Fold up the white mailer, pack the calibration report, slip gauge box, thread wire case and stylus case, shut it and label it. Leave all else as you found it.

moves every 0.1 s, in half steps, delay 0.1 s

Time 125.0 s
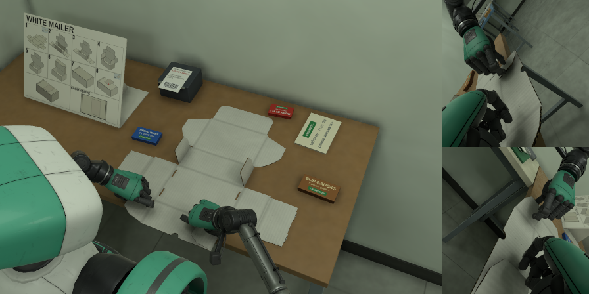C550 R473773408498596528410487540028t516517607i516576608m506544574r490540566l479539560e526720309 L428772428522596517410514541029t517483607i516424608m506457574r490460566l478461560e325708397

L535470486
L537472485
L538476483t500499499
L538482483
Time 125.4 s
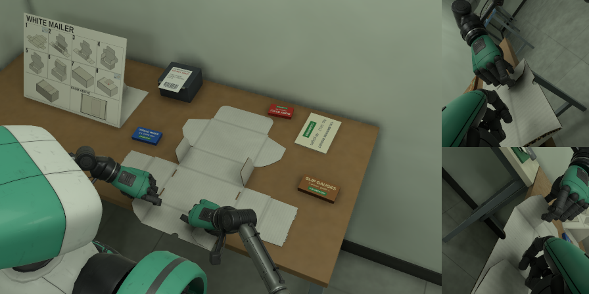C550 R473773408498596528410487540028t516517607i516576608m506544574r490540566l479539560e526720309 L435765425522596517410514541028t516483607i516424608m506457574r490460566l478461560e328709399

L540492484
Rt501495499 L540500484
L532516488
L523532490
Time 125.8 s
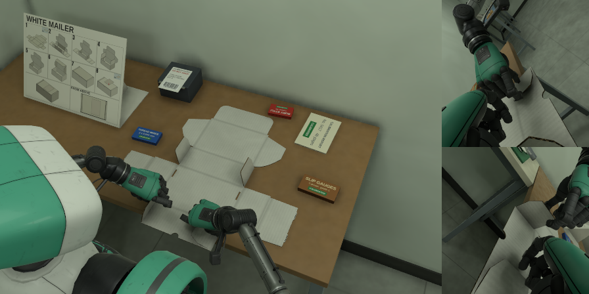C550 R473773408498596528410487540028t516517607i516576608m506544574r490540566l479539560e526720309 L443763421522596517410514541027t516482606i516424608m506457574r490460566l478461560e333713401

L514542495
L506546500t500501500
L502540501
L500530500
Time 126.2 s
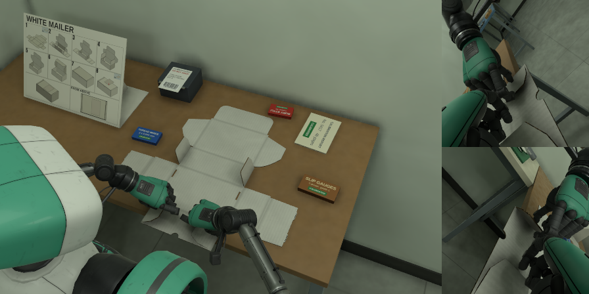C550 R473773408498596528410487540028t516517607i516576608m506544574r490540566l479539560e526720309 L447771420522596516410514541027t516482606i516424608m506457574r490460566l478461560e337717400

L502518501
R506504500 L499502502
R514470495 L493468504t500502501
R525432492 L481430509
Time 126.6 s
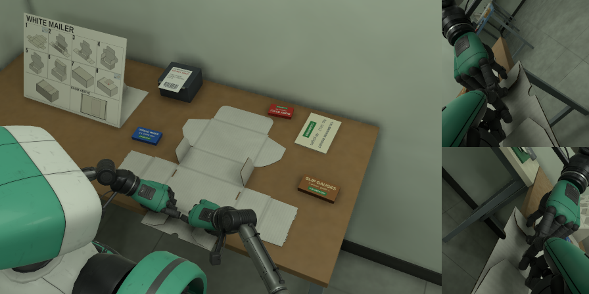C550 R473773407498596528409487540029t516516607i516576608m506544574r490540566l479539560e526720309 L446774420522596517410514541027t516482606i516424608m506457574r490460566l478461560e337718399

R541416484t500500499 L460416518
R556426478t500502499 L443430526
R573452482t499503499 L437454543t500499500
R586476494 L438476560
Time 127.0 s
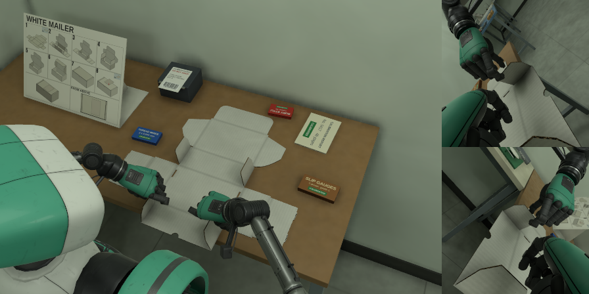C550 R482758404498596528410486540030t517515607i516576608m506544574r490540566l479539560e533712305 L439759424522596517410514541029t516484607i516424608m506457574r490460566l478461560e329709401

R595494507 L443494574
R600502514 L447504583
R599506516 L446506585
R598508514 L444506585
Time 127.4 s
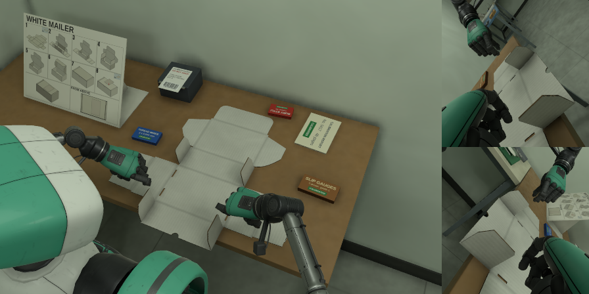C550 R501756405498596528409486540028t516517606i516576608m506544574r490540566l479539560e536707302 L426757438522596517410514541028t516483607i516424608m506457574r490460566l478461560e325703401

R594512513 L448512579
R590522512 L451520576
R584540510 L452540570
R571554506 L459552560
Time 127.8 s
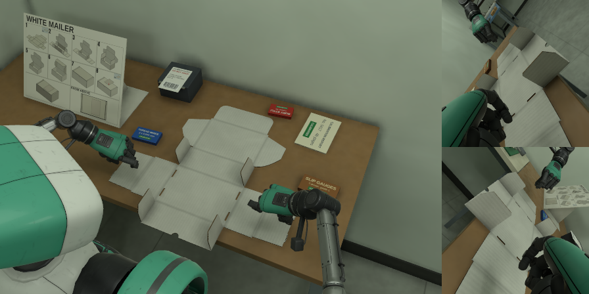C550 R521758408497596528409486540028t516517606i516576608m506544574r490540566l479539560e536708306 L415760455522596516410514541028t516483607i516424608m506457574r490460566l478461560e327704402

R543538503 L477540533
R515514500 L491514510502500501500
L498500499
hold
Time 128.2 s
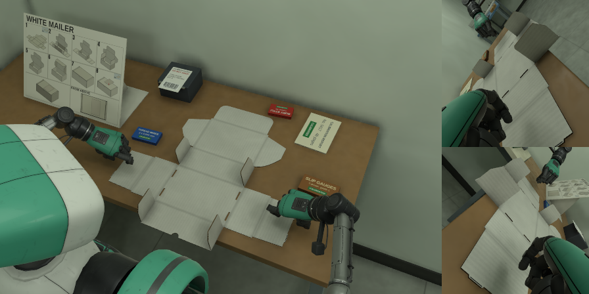C550 R531766409497596528409486540028t516517606i516576608m506544574r490540566l479539560e534710310 L410767464522596516410514541028t516483607i516424608m506457574r490460566l478461560e331707403

hold
hold
R491526502498502499500 L501526504500502500500
R485550500498504499500 L502550509500504500500
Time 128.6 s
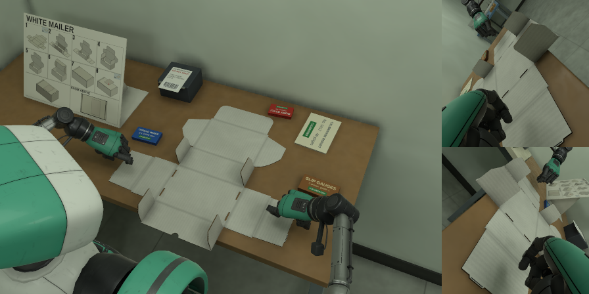C550 R531766409498596528409486540028t516517606i516576608m506544574r490540566l479539560e534710309 L409767463522596517410514541028t516483607i516424608m506457574r490460566l478461560e331707403

R485548500 L505548505e521516506
R491528504 L506528502
R488512505 L510514494
R484506506 L515504491
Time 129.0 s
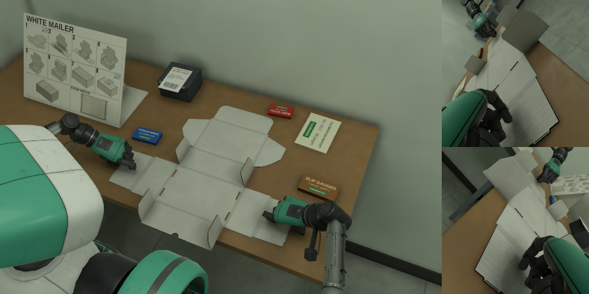C550 R528774409498596527410487542028t516518606i516576608m506544574r490540566l479539560e532713310 L410776465522596516410514542028t516483607i516424608m506457574r490460566l478461560e335710404

L512504493
Rt501499500 Lt501500500
hold
R496506501501500502500t501500500
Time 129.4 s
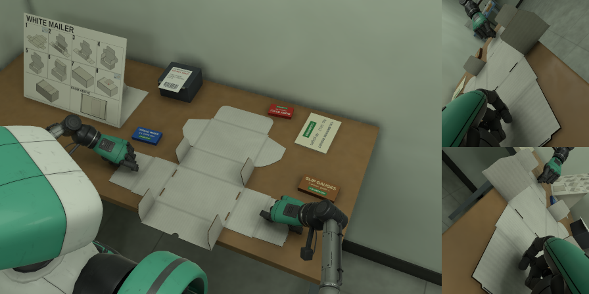C550 R527774410499596527410487542028t515517606i516576608m506544574r490540566l479539560e532714311 L412776464522596517410513542028t516483607i516424608m506457574r490460566l478461560e335711404

Lt501500500
Rt502500500
R496504501
R495500503e504496501 L503500497
R493494502 L505494497t501499499
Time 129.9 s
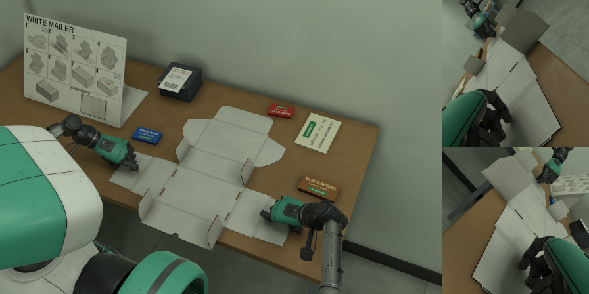C550 R527774410499596528410487542028t516517607i516576608m506544574r490540566l479539560e532714311 L412776464522596517410513542028t516483607i516424608m506457574r490460566l478461560e335711404

R493486502 L505486497
R493478502 L507478496
R491468504t499502499 L510468492
R484460506t499503499 L513462491
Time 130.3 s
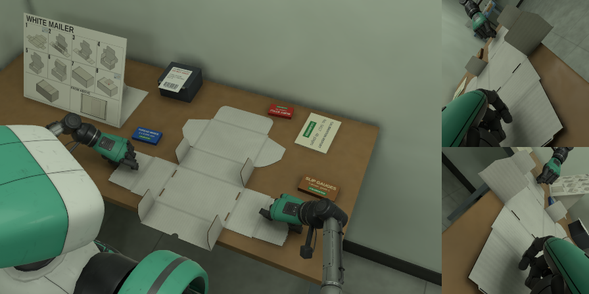C550 R526772410499596527410487542030t518515607i516576608m506544574r490540566l479539560e533712310 L412774463522596517410513542029t517484607i516424608m506457574r490460566l478461560e334710404

R479458509 L520458489
R474460512t499504498 L524460488t499497499
R472464513t499505498 L526464486
R469472515 L528472487t499497498
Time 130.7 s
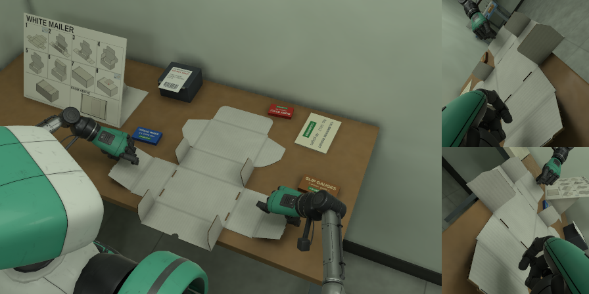C550 R524764411499596528410487542030t517515608i516576608m506544574r490540566l479539560e535710309 L415765462522596517410513542029t517484607i516424608m506457574r490460566l478461560e332707405

R474484512t499505498 L523484490t499497498
R486496507 L512496495
R519512493t499503499 L481510509
R545526479 L455524523
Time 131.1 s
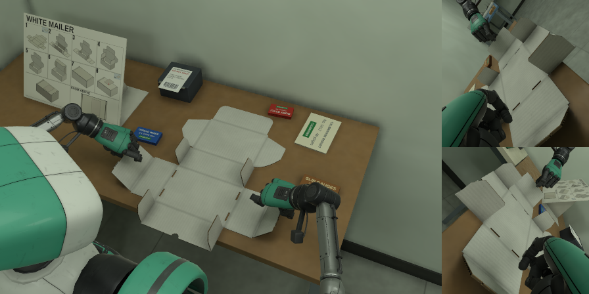C550 R521759412499596528410487542026t516519606i516576608m506544574r490540566l479539560e535709310 L418761461522596517410513542026t516481606i516424608m506457574r490460566l478461560e332707405

R550546476t500499501 L450546526t500501500
R536560481t500497501 L465560515t500502501
R517544490t501497501 L482544506
R507516498
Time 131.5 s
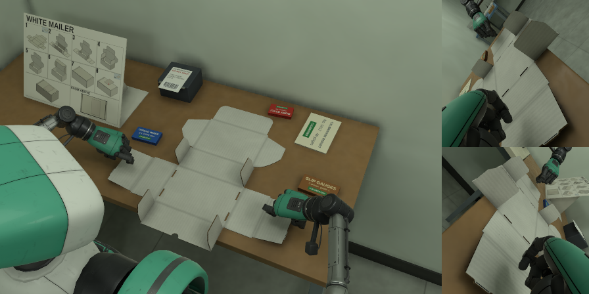C550 R529768409498596528410486542026t516519606i516576608m506544574r490540566l479539560e534711309 L409770465523596516411514542026t516481606i516424608m506457574r490460566l478461560e333709404

Lt500501500
hold
hold
hold
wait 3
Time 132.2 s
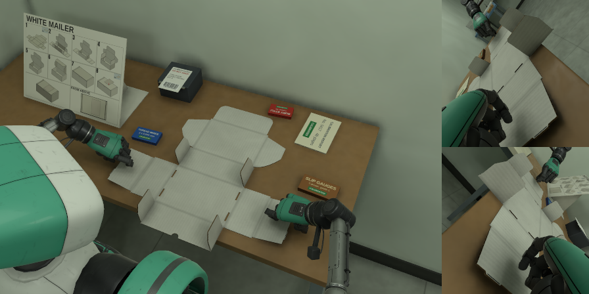C550 R530770408498596528410486542028t516517607i516576608m506544574r490540566l479539560e534712309 L409772465522596516410514542028t516483606i516424608m506457574r490460566l478461560e333709404

R496512501 L503512497
R491524502 L508524492
R482524506 L517522490e506506500
R477510510 L523510490e506502502
R474500512499500498500 L526502488e504502501
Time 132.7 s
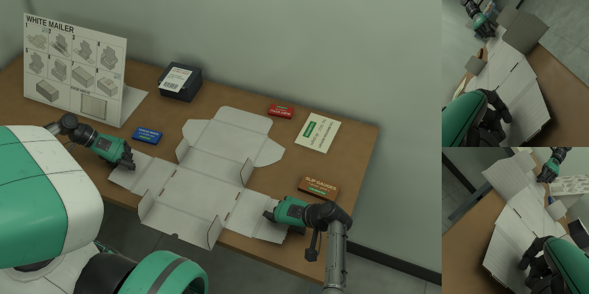C550 R528774409498596528410486542028t516517607i516576608m506544574r490540566l479539560e532713310 L410775464522596516410514542028t516483606i516424608m506457574r490460566l478461560e334711404

R474490512496500493500 L526496486501500504500
R475476510492500483500e512482507 L522482487507500514500
R478460511490500477500e518472511 L520464489511500522500
R476450512488500474500 L520454489512500524500
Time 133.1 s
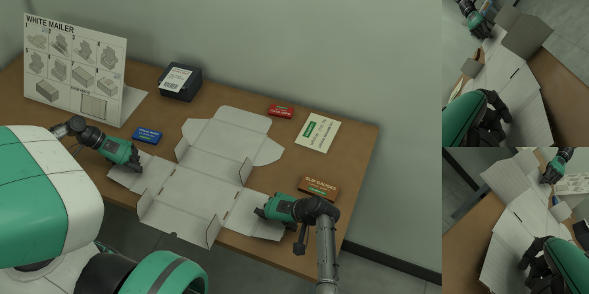C550 R523772411504597524410493542028t516517607i516576608m506544574r490540566l479539560e533712311 L415774461518597518410509543028t516483606i516424608m506457574r490460566l478461560e334710405

R470446513491500479500 L524450488510500523500
R465442515498500493500t499500500 L531446485
R462440519502500507500 L536444483499500502500
R457440522506500516500 L541442480495500488500
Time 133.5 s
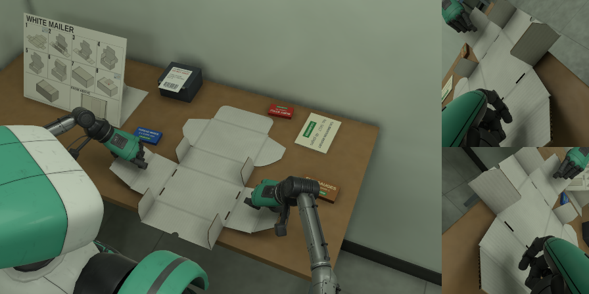C550 R517761414517597519410508542028t516517607i516576608m506544574r490540566l479539560e536708314 L420764459504597525410492543028t516483607i516424608m506457574r490460566l478461560e334705408

R450440524511500522500 L543442478493500481500
R441444528511500522500t500501499 L548444476489500478500
R434448530507500519500 L555446473491500481500t501499500
R431458533505500512500 L562452471491500485500
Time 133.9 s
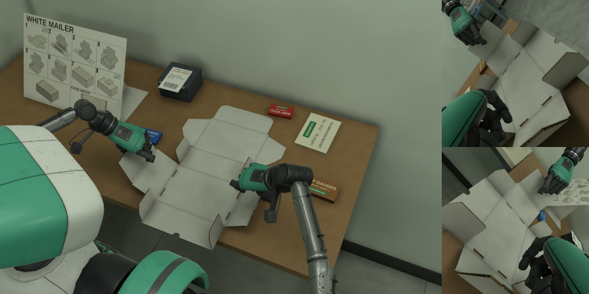C550 R506748419504597525410493542028t516517607i516576608m506544574r490540566l479539560e535708317 L430752454514597520410505542028t516483607i516424608m506457574r490460566l478461560e336705409

R426466536504500507500 L568458469494500490500
R421476539 L573470466
R427482532 L574480464501500498500
R472472511 L552480475501500498500t499500500
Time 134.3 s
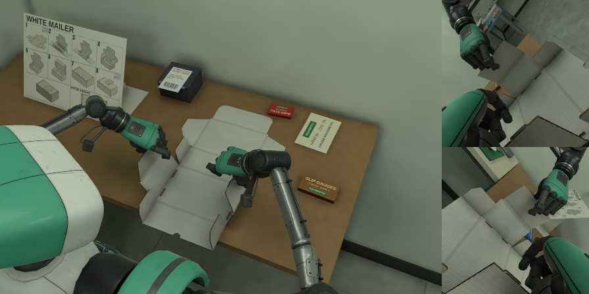C550 R491741427498596527410486542027t516518606i516576608m506544574r490540566l479539560e531711326 L444743448522596516410513542028t517483607i516424608m506457574r490460566l478461560e342708412

R522458487 L524472486
R538454467 L486464498
R526464455i500497500e525476459 L460460504t499500499e467472499
R497500443502500494500i501495500 L461472498501500504500
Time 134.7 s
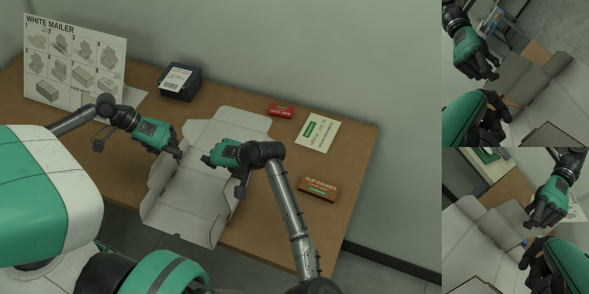C550 R491733425498596528410486542027t516518606i516576608m506544574r490540566l479539560e533708325 L450737444522596516410514542028t516483607i516424608m506457574r490460566l478461560e346707413

R472536433504500486500t500499500i501495500 L484492491499500512500
R460564425504500485500t500500501 L519530484498500522500
R460572425507500483500t501507499i501495498m500500499r500500499l500500499 L548558484499500533500t501500500
R458574425507500483500t500502500i500498500m500499500r499500500l500499500 L562572484500500537500
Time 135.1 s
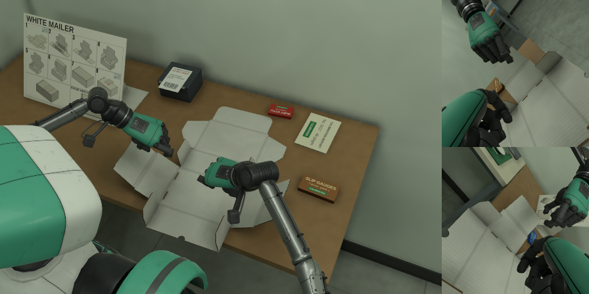C550 R487739412506595530410492542025t516518606i517571608m506544574r490540566l479539560e536707312 L446736443514598516409506542027t515482606i516424608m506457574r490460566l478461560e345705415

R459566429506500485500t501504500m500500501 L564572484502498538500
R473540455503500490500m500500501 L562572484502498538500
R490514483t500502499i500498499l501500500 L556568484501498533500
Rt501510497i502489496m500500497r501500498l501501498 L536542491501500521500
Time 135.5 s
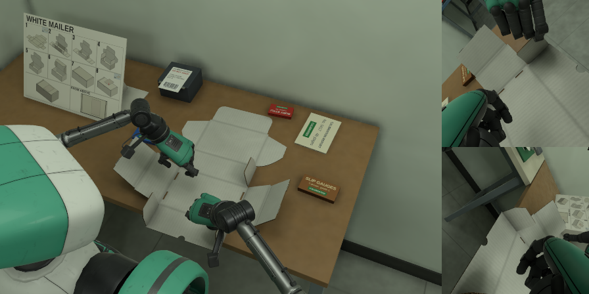C550 R480752398516593534409500542019t517523607i517569608m506544575r489540566l478539560e536707301 L459752439486598516411481541028t516482606i516424608m506457574r490460566l478461560e366708419

Rt500502500i500500501m500500499r501500500l500501500 L513516497
Ri499504502 L500500500502500501500
Ri499506502m500500502r500500501l500500501
R498498499m500500501
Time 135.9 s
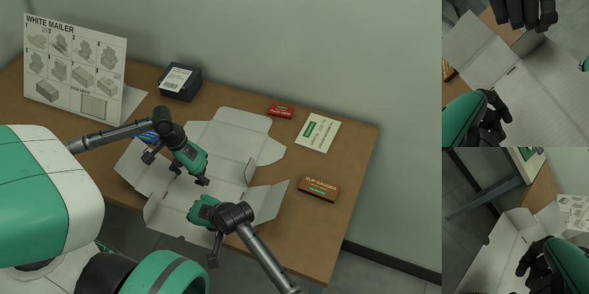C550 R480752398516593534409500542013t517527606i517567608m506544573r490540566l478539559e536707301 L463758438477596516413472541028t516482606i516424608m506457574r490460566l478461560e375708419

Rt500499500
hold
Lt504498501i500497502m500500501
Lt526485504i500481507m500501515r500501505l500500501
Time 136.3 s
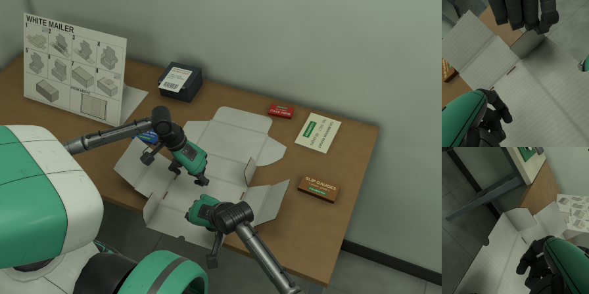C550 R480752398516593534409500542016t517525606i517569608m506543574r490540566l479539560e536707301 L463758438477596517413472541028t517482606i516423608m506457574r490460566l478461560e375708419

Lt546465497i502457503m498471545r498491534l500500516
Lt546447483i508447492m497418543r494449553l493478540
Lt523439469i508457483m499399511r493405530l483435535
Lt494447470i508480488m501428484r495414499l479422507
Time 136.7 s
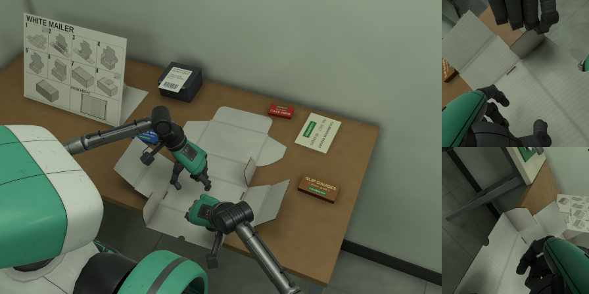C550 R479752398516593534409500542016t517525606i517569608m506543574r490540566l479539560e536707301 L463758438477596517413472541033t564450605i519380612m504424623r488448605l478459581e375708419

Lt486468479i504493494m501471483r499453482l488444485
Lt489488493i502497496m500490491r500487490l498477485
Lt492497501i501497497m500493494r500491491l501493493
R502508499 L505512497500498500500t495499502
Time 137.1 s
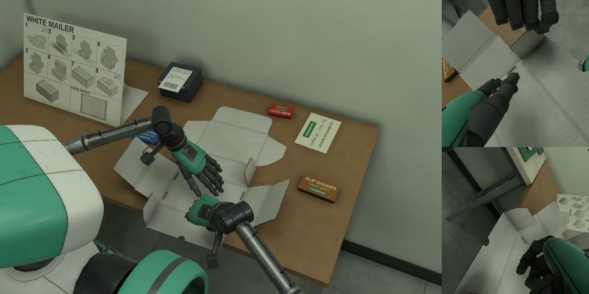C550 R480752398516593534409500542016t517525606i517569608m506543574r490540566l479539560e536707301 L463758438477596517413472541028t560398573i526358599m504351607r483362604l459380588e375708419

R509522498500498500500 L514534495500496500500
R513532497500496500500 L520552495500494500500t499499500m500499498l500499499
R514534495500494500500 L522556495500494500500t500499499m500498498
R514534495 L514554495500494500500
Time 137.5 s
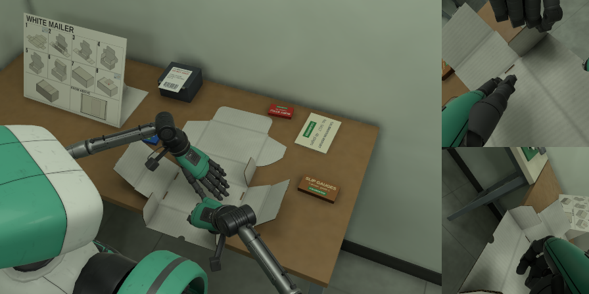C550 R481756398516593534409501541016t517525606i517569608m506543574r490540566l479539560e536707300 L465764437477596516412472539031t556397575i527356597m504347602r483355597l460377585e377710418

R514534495500496500500 L502546499
R511526497 L495532503t501500500
R506512500500498500500
L496512499t501500500m500503504
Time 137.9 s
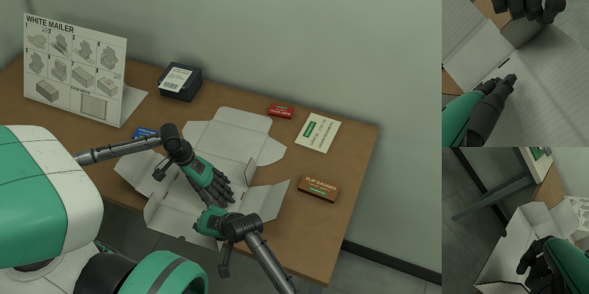C550 R484763397515593534408500538016t517525606i517569608m506543574r490540566l479539560e535707299 L466773437478596515410474536033t557396574i527356596m504341596r483355597l460377585e378713416

Lt499500500m500505506
Rt501505500i501495500 Lm501506507
Lt499500500i500501501m501506507
R500500500i500495500 Lm501507508
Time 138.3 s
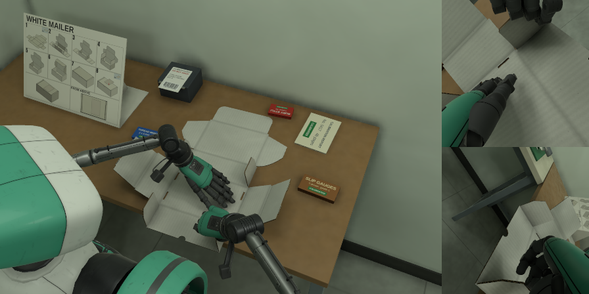C550 R484763397514593534407500538015t517526606i517568608m506543574r490540566l479539560e535707299 L466773437479597515410475536033t556396574i527356596m504342596r483355597l460377585e378714415

Rt500502500i500495500
Ri501495500 L498508501m501507508
Rt500502500i501495500 Lm501507509
Rt500503500i501495500 Lm501508509
